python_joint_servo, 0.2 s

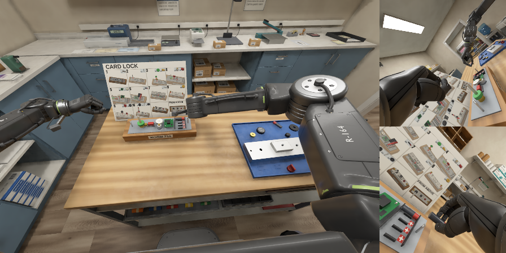R joints 95 25 -109 100 37 -69 96, 606 -51 123, 25 -2 -97, 97 -4 25, 10, tips 11 28 104, 19 51 105, 5 51 105, -8 35 47, -18 35 43. L joints 79 59 -93 57 -3 68 76, 598 321 170, 29 -62 -73, -24 69 -68, 0, tips 29 -54 85, 17 -35 54, 4 -34 54, -8 -32 49, -19 -32 46. Torso joints 782. Base. Head -5 48. Camera 133 -5 550, 66 -6 -75, -9 -100 0
right.servo_j([1.662, 0.445, -1.909, 1.752, 0.637, -1.197, 1.673])
right.gripper.move(0.010)
right.move_thumb(0.011, 0.028, 0.104)
right.move_index(0.019, 0.051, 0.105)
right.move_middle(0.005, 0.051, 0.105)
right.move_ring(-0.008, 0.035, 0.047)
right.move_little(-0.018, 0.035, 0.043)
left.servo_j([1.378, 1.029, -1.631, 0.987, -0.051, 1.192, 1.320])
left.gripper.move(0.000)
left.move_thumb(0.029, -0.054, 0.085)
left.move_index(0.017, -0.035, 0.054)
left.move_middle(0.004, -0.034, 0.054)
left.move_ring(-0.008, -0.032, 0.049)
left.move_little(-0.019, -0.032, 0.046)
torso.move(0.782)
base.move(0.000, 0.000, 0.000)
head.move(-0.086, 0.838)

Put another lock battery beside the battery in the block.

right.servo_j([1.625, 0.319, -1.903, 1.656, 0.603, -1.192, 1.697])
right.gripper.move(0.000)
right.move_thumb(0.011, 0.037, 0.101)
right.move_index(0.019, 0.047, 0.103)
right.move_middle(0.005, 0.046, 0.103)
left.servo_j([1.379, 1.030, -1.631, 0.988, -0.051, 1.191, 1.321])
left.move_thumb(0.029, -0.055, 0.085)
left.move_index(0.017, -0.035, 0.053)
left.move_ring(-0.008, -0.032, 0.050)
left.move_little(-0.018, -0.031, 0.046)
